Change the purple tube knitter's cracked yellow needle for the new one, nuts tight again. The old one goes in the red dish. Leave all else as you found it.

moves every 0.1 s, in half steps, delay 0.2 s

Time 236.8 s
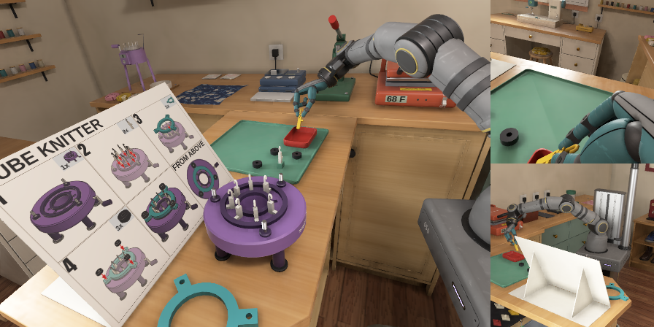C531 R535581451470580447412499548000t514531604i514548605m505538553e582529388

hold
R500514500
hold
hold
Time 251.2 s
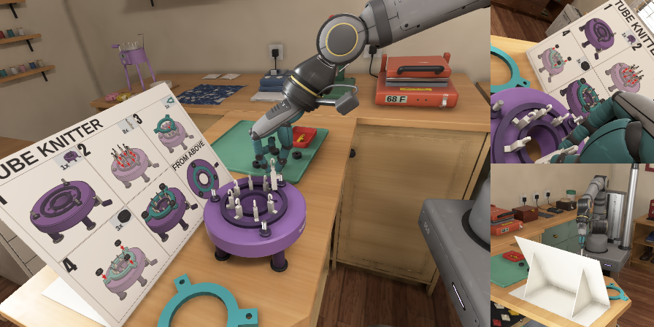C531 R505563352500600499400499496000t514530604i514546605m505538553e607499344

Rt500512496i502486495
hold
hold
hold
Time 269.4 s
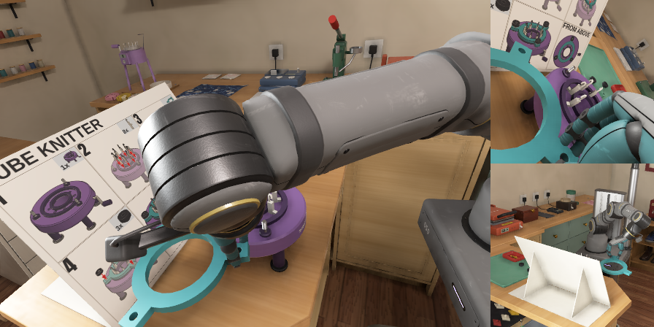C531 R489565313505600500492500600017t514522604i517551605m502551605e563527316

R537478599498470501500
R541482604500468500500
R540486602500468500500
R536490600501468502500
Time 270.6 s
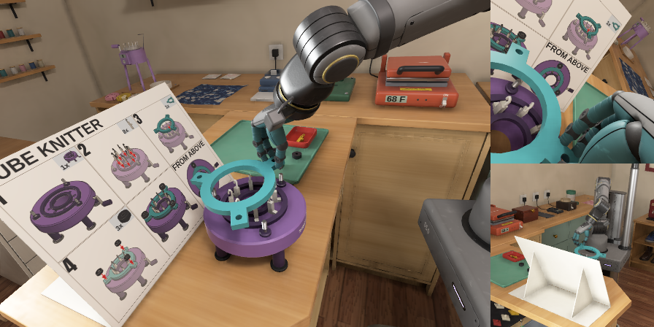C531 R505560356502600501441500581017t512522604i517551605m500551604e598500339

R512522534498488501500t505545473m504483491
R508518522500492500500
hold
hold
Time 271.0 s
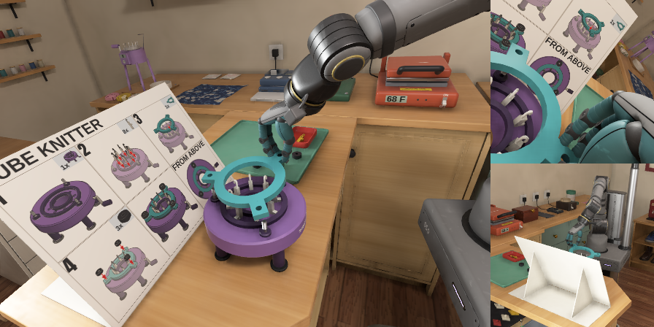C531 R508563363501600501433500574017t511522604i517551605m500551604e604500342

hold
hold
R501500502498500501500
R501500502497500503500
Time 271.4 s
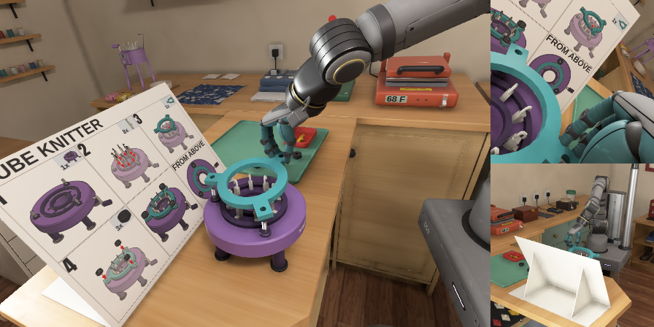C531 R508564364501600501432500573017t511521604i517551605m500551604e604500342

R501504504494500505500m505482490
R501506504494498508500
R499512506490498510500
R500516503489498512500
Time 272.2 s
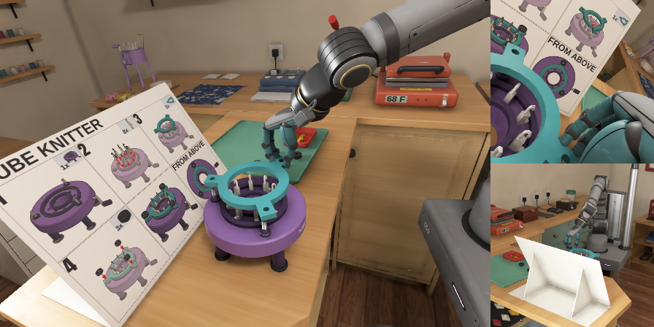C531 R508567365493600494431499572017t511521604i517551605m501551604e607499343

R496510501497500503500
hold
R500502500498500501500
hold
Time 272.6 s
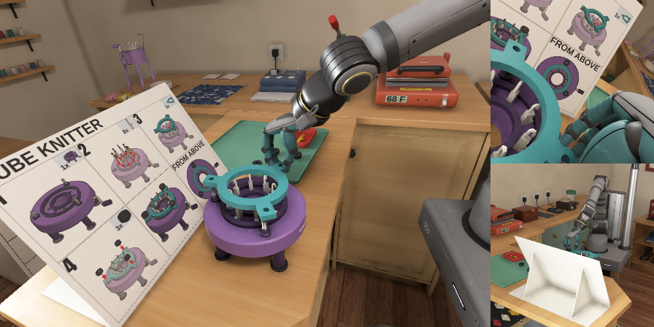C531 R508570365490599492430499572017t510521604i517551605m501551604e607499343

hold
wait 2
R500500503500502500500
R500500503500504500500
R500500503500506500500
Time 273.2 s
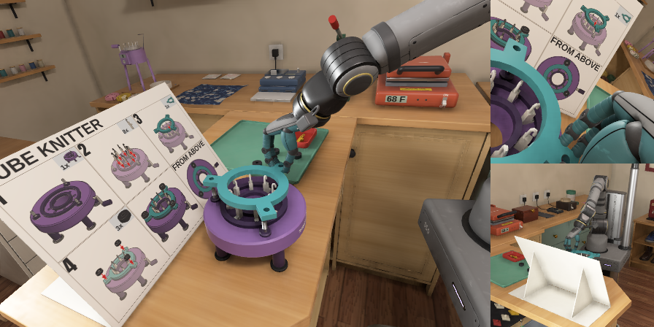C531 R508570364490599492430499572017t510521604i517551605m501551604e607499343

R498500501500508500500
R498502501500506497500
R498504501503504495500
R497504500504500492500
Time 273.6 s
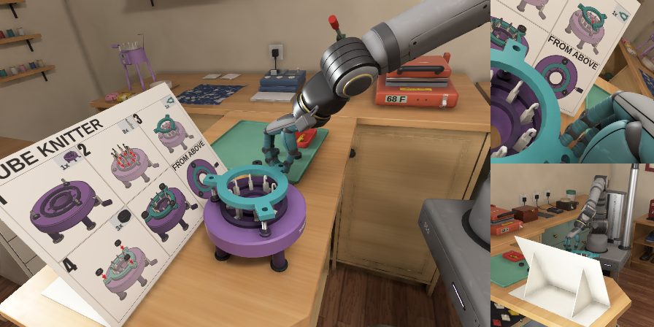C531 R508570365489599492432499573017t510521604i517551605m501551604e607499343

R497504500504500492500
Ri499470482m504481489
hold
hold
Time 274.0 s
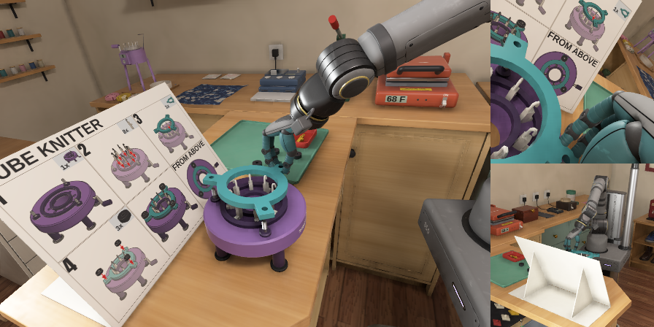C531 R508570365493600494433500574017t510521604i518550605m501551605e605499342

hold
hold
hold
hold
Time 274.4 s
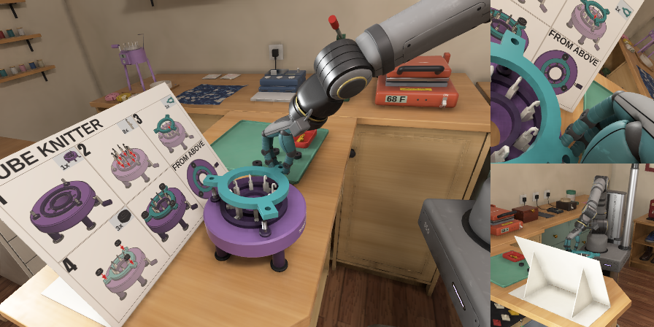C531 R508571365494600494433500574017t509521604i517550605m502552605e604500342

R500500500500504500500
R500498500500506500500t510545473i500471483m502481490
R500498500500510500500
R500496503500510500500
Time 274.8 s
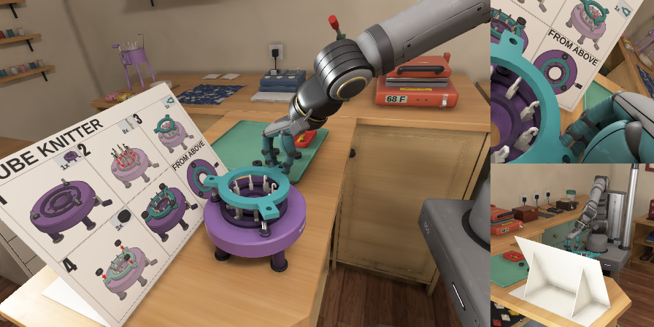C531 R508571365494600494434500575017t509521604i517550605m502552605e604500342

Rm500483491
hold
hold
hold
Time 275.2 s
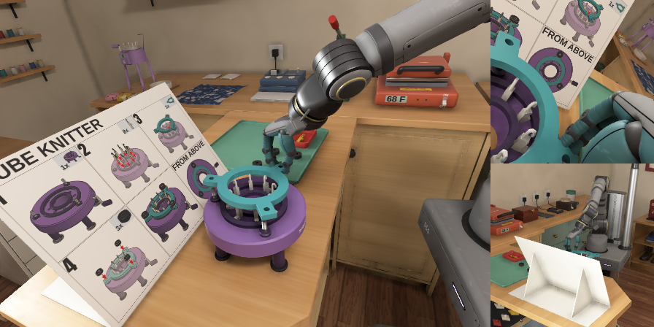C531 R508570365493600495438500578017t509521604i517550605m504552605e604500342

R500500500500504500500
R500500500500508500500
R500500500500512500500
R498500501500512500500t511545472m500482490
hold
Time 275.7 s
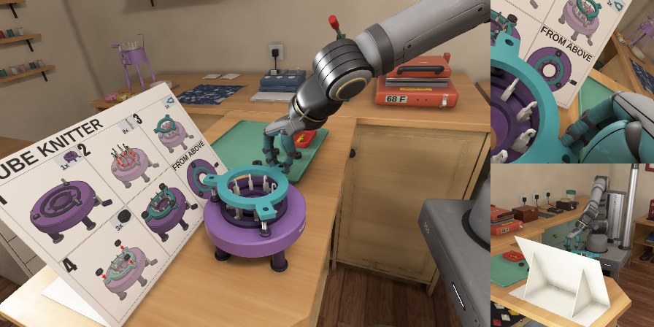C531 R508570365493600495439500579017t509522604i517550605m504552605e604500342

hold
Rm498484492
hold
hold
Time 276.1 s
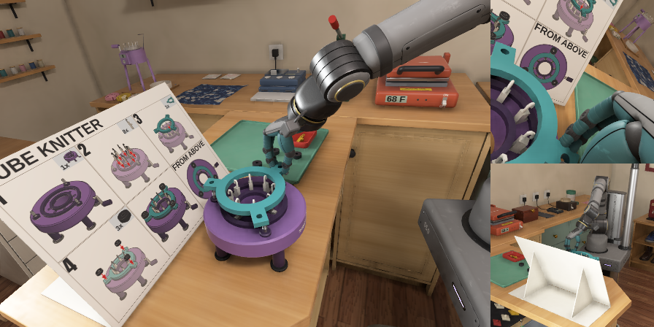C531 R508570365493600495443500582017t510521604i517550605m506552605e603500342

R500502503500498500500t511545473m502481490
R500506503500494500500
R500508503
R498508501t510546472i500471484m500483491
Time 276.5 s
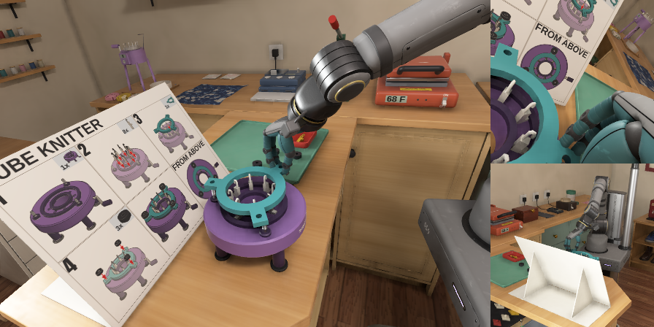C531 R508570364493600495443500582017t510521604i516550605m502552605e603500342

R498508501
R498510501m498484492
Ri499471483m496486493
Rt510546472m498484492
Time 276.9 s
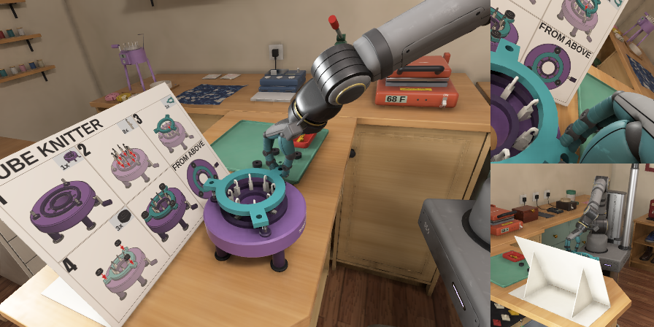C531 R508572365493600495441500581017t512521604i518550605m508551604e603500342

Rm501482490
Rm499483491
Rm496485493
hold
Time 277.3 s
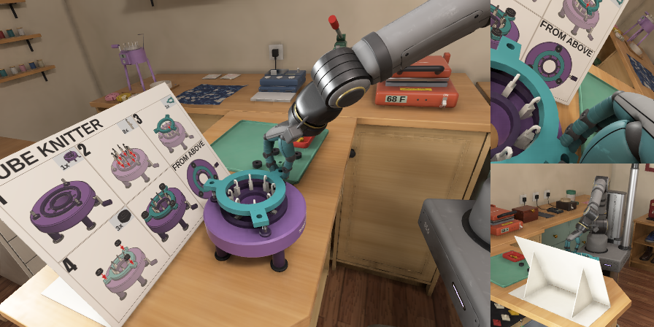C531 R508573365493600495441500581017t512521604i518550605m508551605e602500342

R497500500500498500500
R498500501500496500500m499483490
R500500503500494500500
R498500501500494500500
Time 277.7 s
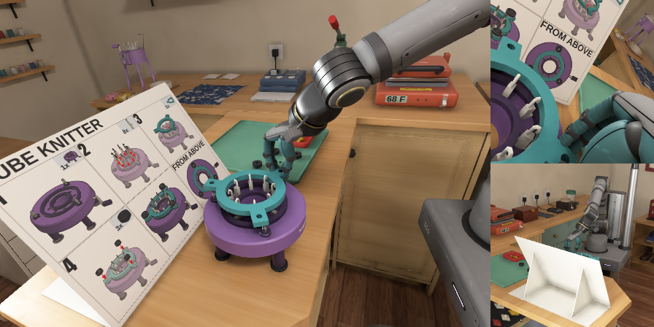C531 R508573364493600495441500580017t511521604i517550605m504552605e602500342

R498500501500492500500
R498500501500492500500
R498500501500492500500
R498500501500492500500
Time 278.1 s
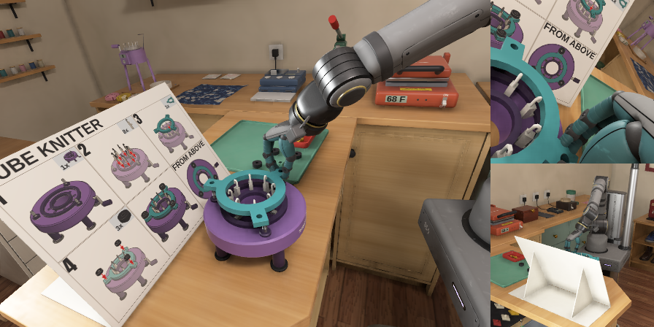C531 R508573365493600495438500578017t513521604i517550605m506551604e603500342

hold
hold
hold
hold
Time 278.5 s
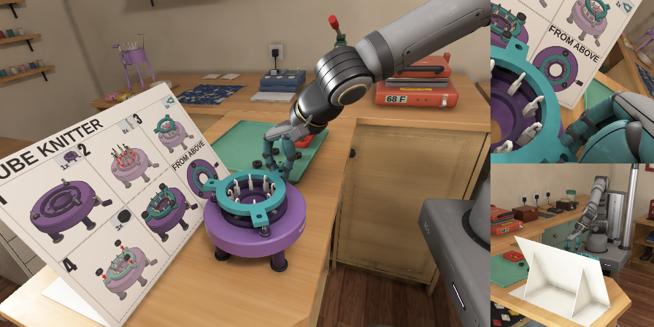C531 R508573365494600495434500575017t514521604i517550605m506551604e604500342

R498500501498496501500
R497500503498494501500
R497500503497492503500
R498500501497492503500
R498498501497492503500m498485492
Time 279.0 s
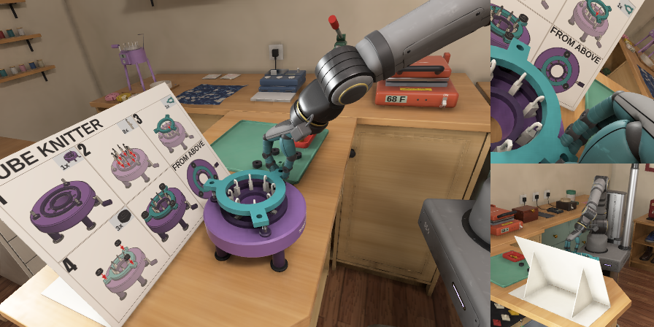C531 R508573365493600494433500574017t514521604i517550605m506551604e604500342

R498500501497492503500
R498500501497492503500
R500500503497492503500
hold
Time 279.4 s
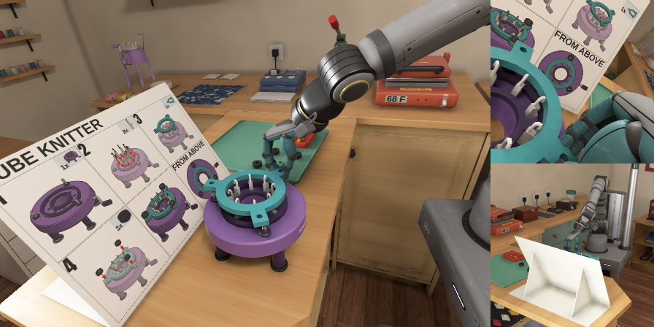C531 R508573365492599492429500571017t515521604i517551605m503550604e605499343

R498500501498496501500
hold
hold
hold
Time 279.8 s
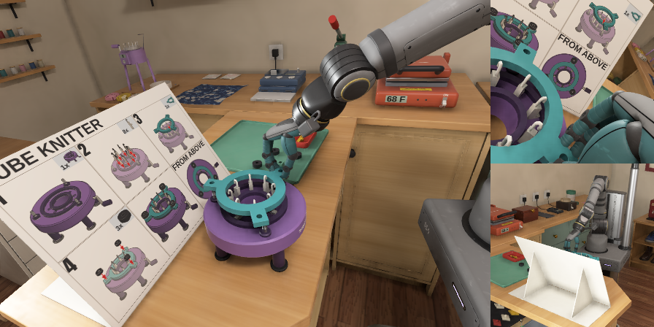C531 R508573365491599490427500568017t516521604i517551605m502550604e606499343

R498500501500498500500
R500500500500494500500
R500500500500492500500t504546472m502485492
R500500500500492500500
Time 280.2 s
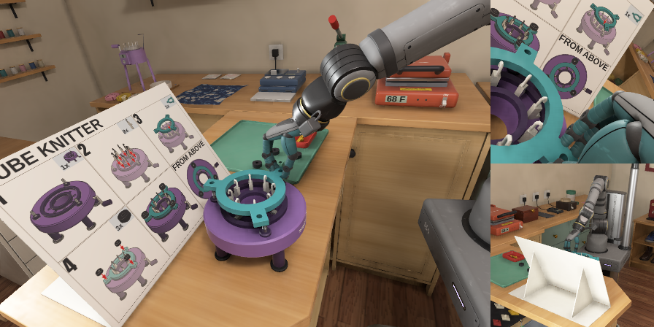C531 R508573365491599490426500567017t516521604i517551605m502550604e606499343

R500502500500492500500
R500502500500490500500
R498500501500490500500
R498500501500490500500
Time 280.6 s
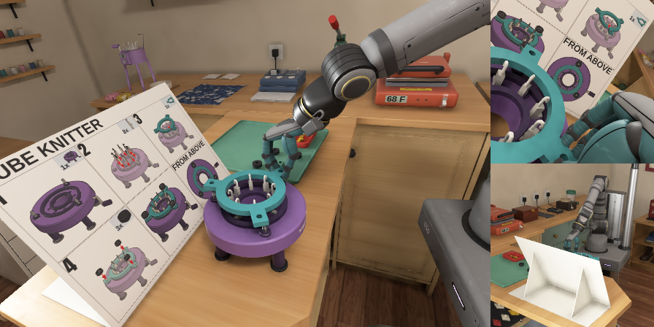C531 R508573365491599490423500564016t516521604i516551605m500549603e607499343

hold
Rt502546472m504485492
hold
hold
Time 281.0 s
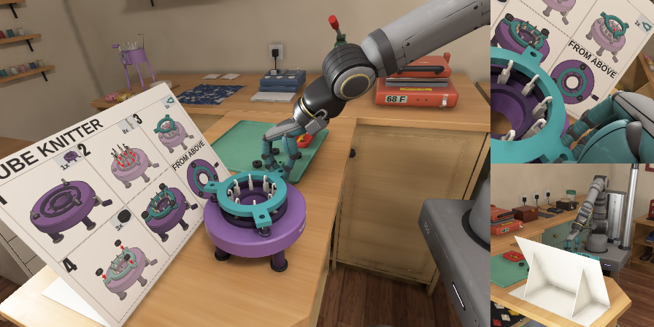C531 R508573365492599489420500560016t516521604i516551605m500549603e607499343

R498500501502504499500
R498502501502508499500t501545473m502486492
R498504501502510499500
R500506500502510499500
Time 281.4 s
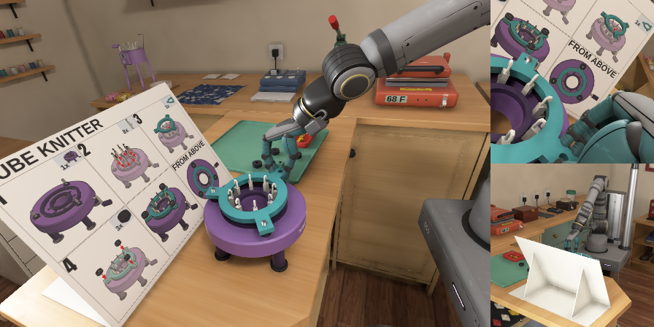C531 R508573365492599490420500560016t515521604i516551605m503549604e607499343

R500506500502508496500m500487494
R500508500502506496500
R500510500502506496500
R500510500502504496500
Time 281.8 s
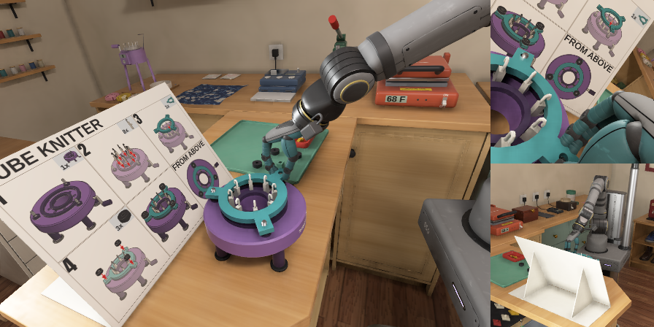C531 R508574365493599491424500565017t514521604i517551605m506550604e606499343

R500510500502504496500
R498510501503504497500
R498510501503504497500
R500508500503504497500
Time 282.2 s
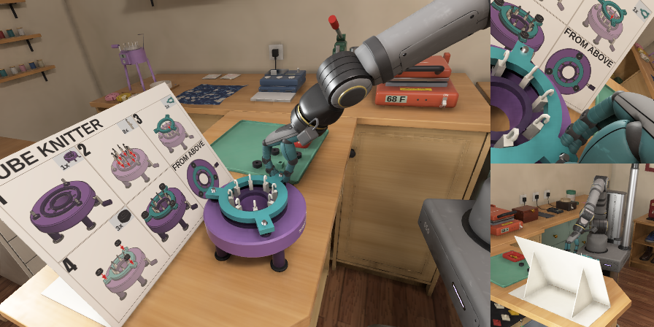C531 R508576365495600493426501567017t514521604i517551605m506551604e604500343

R500506500
R500504500500500497500
R498502501
R498500501
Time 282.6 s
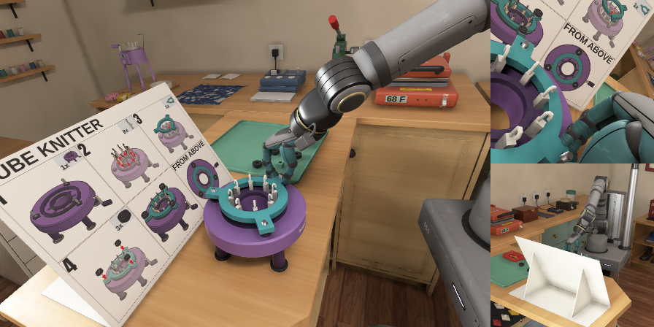C531 R508577365496600495428501569017t513521604i517551605m507551605e603500342

hold
hold
R498500501503498497500
R498500501505498496500
R497500500506498492500
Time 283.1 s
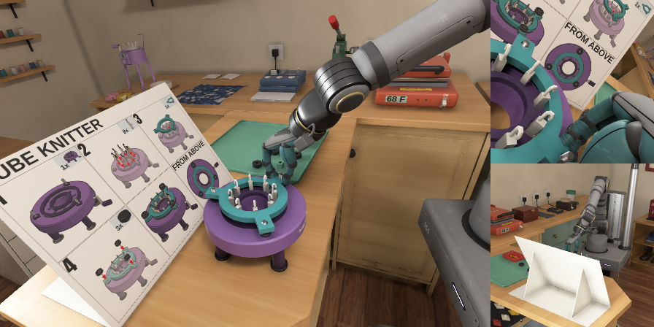C531 R508577365497600494427501569017t513521604i517551605m507551605e602500342

R497500500506500492500
Rm498485492
hold
R500500500502498499500
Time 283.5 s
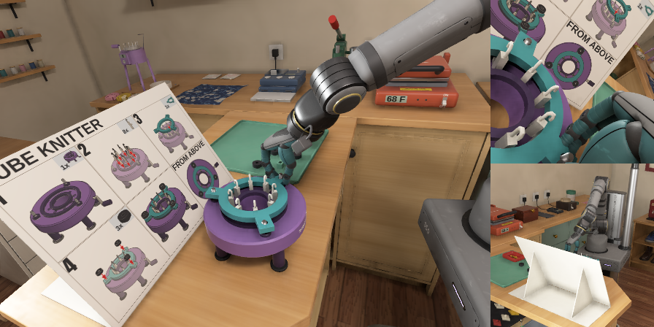C531 R508577365500600498427502569017t513521604i517551605m507551605e601500342

hold
hold
hold
hold
R498500501500500500500t502538482i499477489m497488494
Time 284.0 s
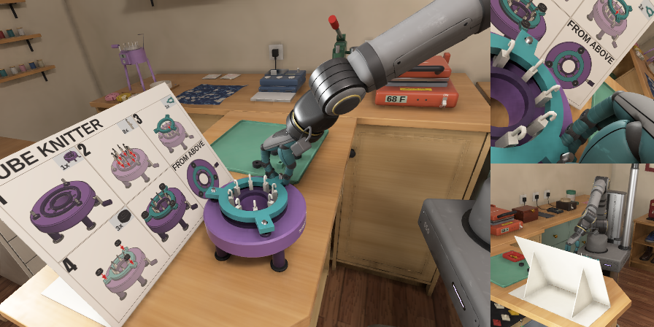C531 R508577365501600499427501569017t513521604i517551605m507551605e601500341

Rt500514496i500492497m499496498
Rt500499500i500501500m501500500
Rt500499500i499501500m501501500
Rt500499500i499502500m501502500
Rt500499499i500502500m501502500
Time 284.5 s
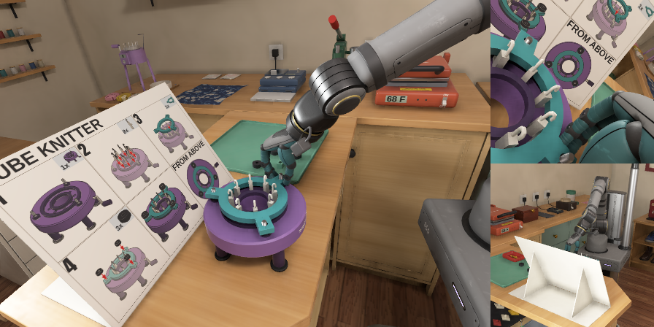C531 R508577365501600499427501569021t513519605i518552605m507552605e600500341

Rt500497499i500506500m501506500
Rt499493500i500511500m500511500
Rt499495500m499510500
Rt500498500
